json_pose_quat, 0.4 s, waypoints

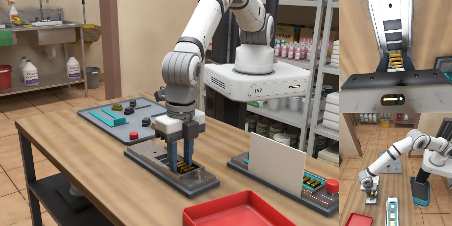R 560 -488 918, 0 0 -100, -32 95 0, 33. Base. Camera 1274 -756 1316, -89 30 -34, 32 95 0
{"arm": {"position": [0.560, -0.488, 0.918], "rotation": [0.001, 0.163, -0.987, 0.000], "gripper": 0.033}, "base": [0.000, 0.000, 0.000]}

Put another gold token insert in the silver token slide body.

{"arm": {"position": [0.546, -0.487, 0.949], "rotation": [-0.002, 0.180, -0.984, 0.001]}}
